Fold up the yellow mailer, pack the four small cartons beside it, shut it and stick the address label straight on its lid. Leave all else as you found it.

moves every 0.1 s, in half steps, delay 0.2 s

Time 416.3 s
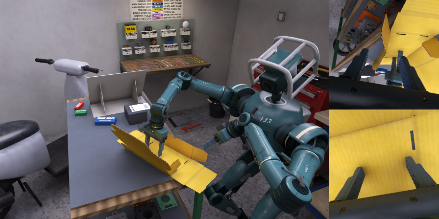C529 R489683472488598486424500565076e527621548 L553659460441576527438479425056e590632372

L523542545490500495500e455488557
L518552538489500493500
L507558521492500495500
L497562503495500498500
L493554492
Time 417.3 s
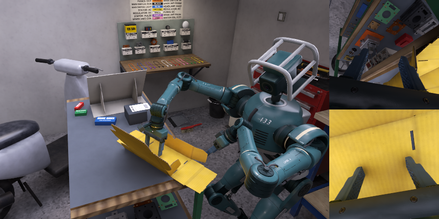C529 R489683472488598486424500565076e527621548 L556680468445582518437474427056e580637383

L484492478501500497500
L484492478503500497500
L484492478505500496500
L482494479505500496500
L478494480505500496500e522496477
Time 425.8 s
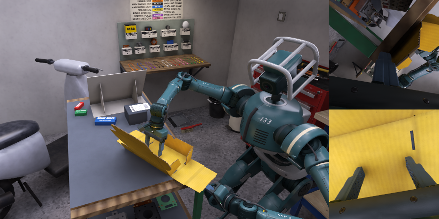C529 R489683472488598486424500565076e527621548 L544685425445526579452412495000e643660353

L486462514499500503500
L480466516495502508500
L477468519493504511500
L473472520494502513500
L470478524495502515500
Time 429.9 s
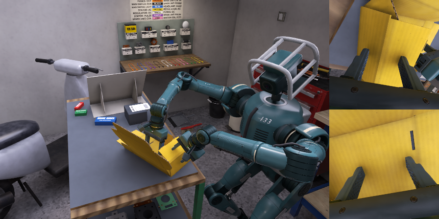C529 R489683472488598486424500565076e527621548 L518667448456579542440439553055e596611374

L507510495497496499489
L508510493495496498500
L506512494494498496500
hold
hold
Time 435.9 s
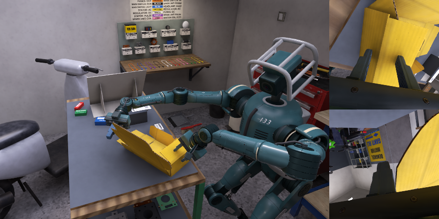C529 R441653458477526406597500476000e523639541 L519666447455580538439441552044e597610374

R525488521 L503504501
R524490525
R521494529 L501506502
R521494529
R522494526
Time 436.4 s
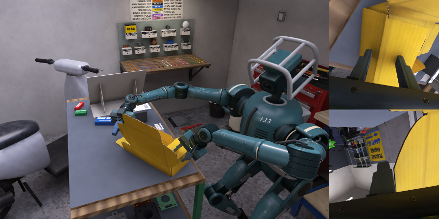C529 R448650464477526406597500476000e526636555 L519666447455581538439441553044e597609374

R524498525
R525502523
R527502522500498500500
R521502518
R515502512
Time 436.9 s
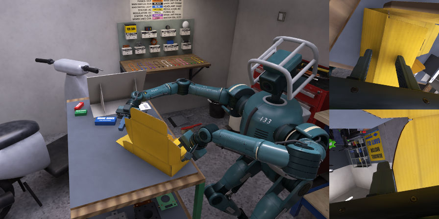C529 R454649471476526406597500476000e529636566 L519666447455581538439441553043e597609374

hold
hold
hold
R505500502
R508502505
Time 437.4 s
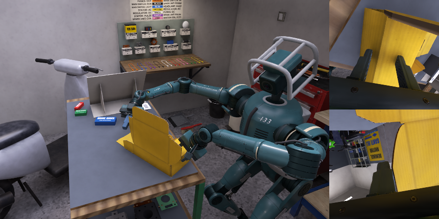C529 R457650473477526406597500476000e531636569 L519666447455581538439441553043e597609374

R509502507 L498510501499500498500
R509502507 L498518501496500495500
L498520501492500490500
L498522501488502485500
L498524501485502482500
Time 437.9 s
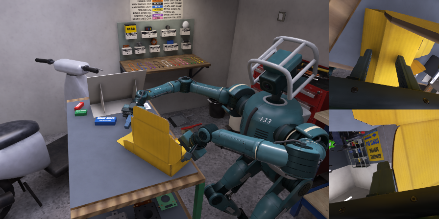C529 R459650475477526406597500476000e532636571 L519667447457583536437444554044e596609376

L498526501484500480494
L498524501484500480500
L501528497482500479494
L502532495484500478500
L504536494484500480500
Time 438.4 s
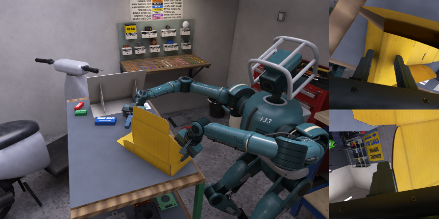C529 R459650475477526406597500476000e532636571 L519668447469591526431460560035e590607383

L504538494488500485500
hold
hold
hold
hold
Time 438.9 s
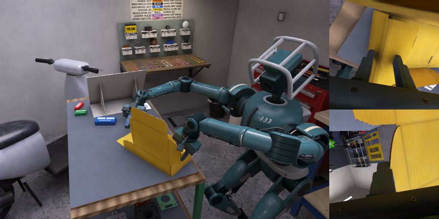C529 R459650475477526406597500476000e532636571 L519668447474594521429467562035e588606385

hold
L501534497495498491503
L501524497499498496500
L497512499504498505504
L499502498507498508500
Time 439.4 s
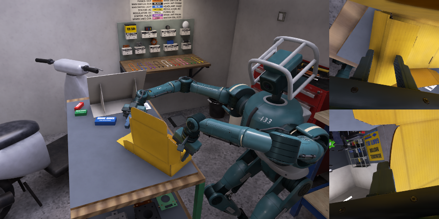C529 R459649475477526406597500476000e532636571 L519668447474594522429466561038e589606385

L502496499510500509500
L502496499506500506500e512496491
L500500500
hold
hold
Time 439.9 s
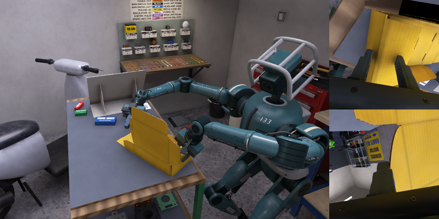C529 R458650475477526406597500476000e532636571 L519667447467590527431457559042e592606381

hold
hold
L502502499
hold
hold
hold
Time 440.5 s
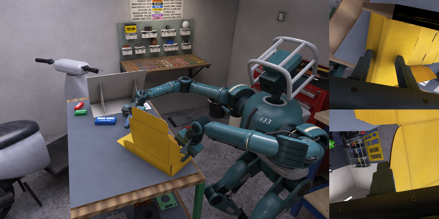C529 R458650475477526406597500476000e532636571 L519667446468591527431458559042e592606381

L502508499496500495497
L504514499492500490504
L504518499489500487500
L502520499489500487500
L502516499
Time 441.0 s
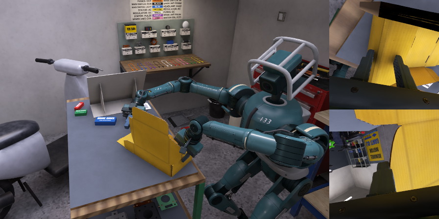C529 R459650475477526406597500476000e532636571 L520669446472593523429464560036e590606384

L502514499496500495500
hold
hold
hold
hold
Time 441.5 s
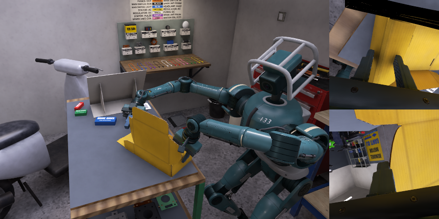C529 R459650475477526406597500476000e532636571 L520669446475595520428468561036e589605386

hold
hold
hold
hold
hold
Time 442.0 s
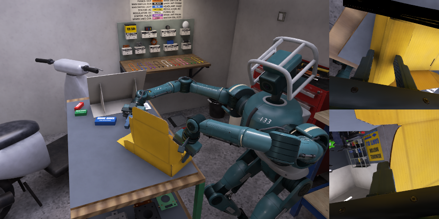C529 R459650475477526406597500476000e532636571 L520670446475595520428468561036e589605386

L503514497492502490495
L505520496488502483489
L507524495484500480500
L506528494482500479490
L508534493481500477490
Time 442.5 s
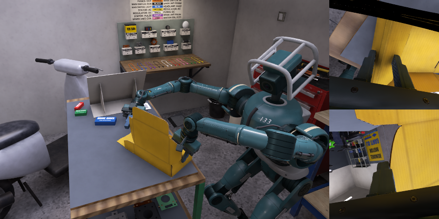C529 R459650475477526406597500476000e532636571 L520670446483597514426477563030e586605390

L509536490481500477500
hold
L509536490491500488500
L509536490494500489490
hold
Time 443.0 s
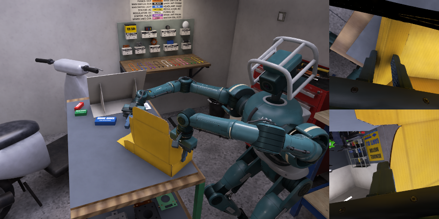C529 R459650475477526406597500476000e532636571 L520670446492599506424490565027e582605396

hold
hold
hold
R481504507 L504522494502500499515
R467504520e493498486 L501508497509500507510
R483500542502500499500 L499498498514500514500
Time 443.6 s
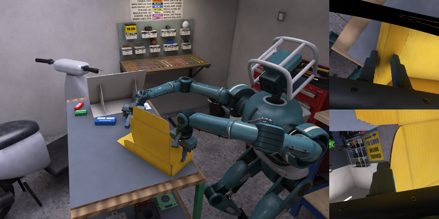C529 R458650475477526406597500476000e531636570 L520670446493600505424491565027e582605395

R515496565504502499500 L500484500515500518500
R539500571504504499500 L501486502509500512500
R555500563504504499500 L498494501503500503500
R568502552504504499500 L498500501
R575502543506504498500
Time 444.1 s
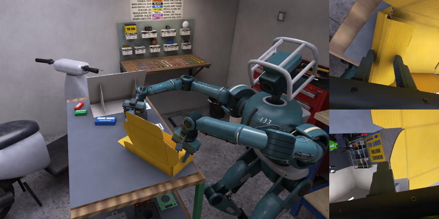C529 R461650490476528407597500474000e539635583 L520669446481597515426476563036e587605389

R581508535508506497500
R582514526509508497500
R581520519509508497500
R583526517509508497500
R581534511509508497500
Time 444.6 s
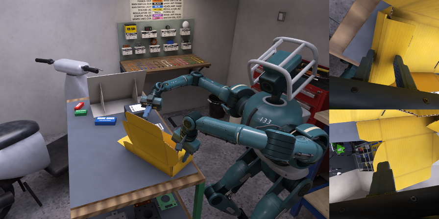C529 R482652500470535411595500468000e557637599 L520669446482597516426476563036e586606389

R576540504509508495500
R570550494509506495500
R561556480508506497500
R549558465508506497500
R536548453508506497500
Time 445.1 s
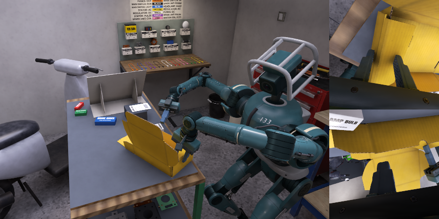C529 R503663501465543417592499461000e568642606 L520669446482597516426476563036e586606389

R515526454
R493502464e462478478
R485494476
R485494482
R486498486
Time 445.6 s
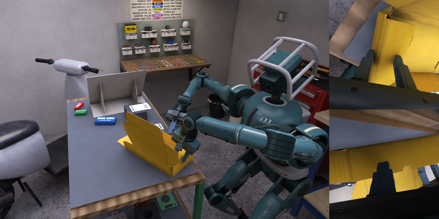C529 R508670490463546420591500458000e560638602 L520669446482597516426476563036e586605389

R487496488
R493498492
hold
hold
R506488517
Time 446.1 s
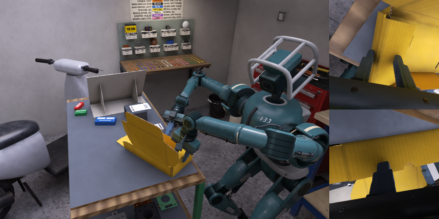C529 R505669487463547420591500458000e556637599 L520669446482597516426476563036e586605389

R508474533500498500500
R489462546496494501500
R464454547491490503500
R442456538489488504500
R428462524489488504500
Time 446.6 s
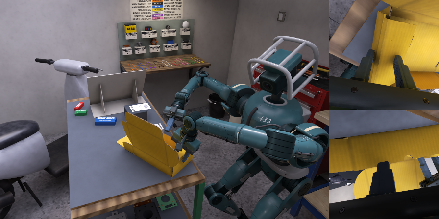C529 R504663495465545418592500460000e564639604 L520669446482597516426476563036e586605389

R419466506489488504500
R415470495487488505500
R413476489487490505500e441486455
R411478490489490504500
R412476485489490504500
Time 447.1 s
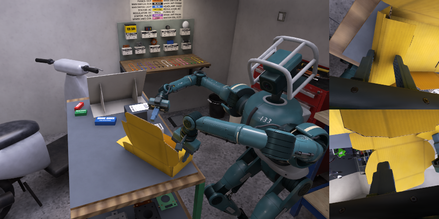C529 R482653498473534410596499471000e552636596 L520669446482597516426476563036e586605389

R416480479491492503500
R423482464494496502500
R430482449
R440484434
R450488427
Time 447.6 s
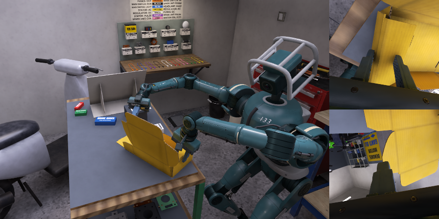C529 R460648491480526405598499479000e535635577 L520669446482597516426476563036e586605389

R464502419e466492423
R474512418 Le501496504
R486514433
R496514455
R505510479
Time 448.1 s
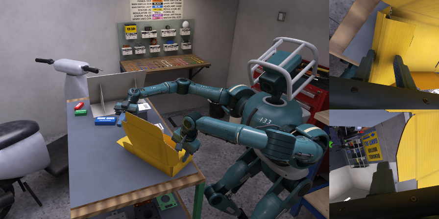C529 R450647470480526406598499479000e526634557 L520669446482597516426476563036e587605389

R512502493
R522498503
R528500507
R529502511
R525502516
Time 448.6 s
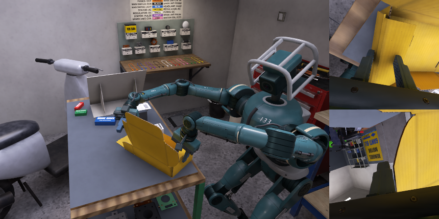C529 R453648466479526406598499478000e528634561 L520669446482597516426476563036e587605389

R520504520
R516504522
R511504519
R507502514
R503502508
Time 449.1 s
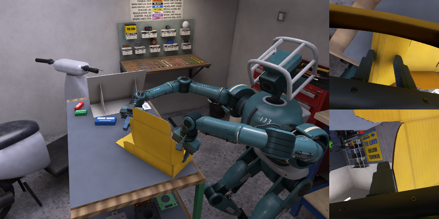C529 R458649471479526406598499478000e531635569 L520669446482597516426476563036e587605389

R501500502
hold
hold
R497500499 L502510499494500496496
R496500495 L504520499490500489490
